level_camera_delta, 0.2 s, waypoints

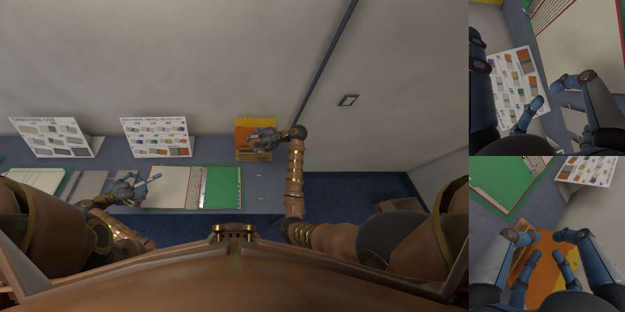R 109 772 536, -64 70 32, 12 -32 94, 40, tips 0 -30 179, 30 0 179, 0 30 179, -30 0 179. L -507 845 306, 30 70 65, 44 51 -74, 24, tips 0 22 162, 143 0 160, 0 -22 163, -146 0 158. Base. Head 0 60. Camera 1011, 0 87 49, 100 0 0

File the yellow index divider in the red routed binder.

R520456597530473471497i501500501m500498500r500500500 L500500500500501500501i503500497m500500499r500500500 B500500499 E501500
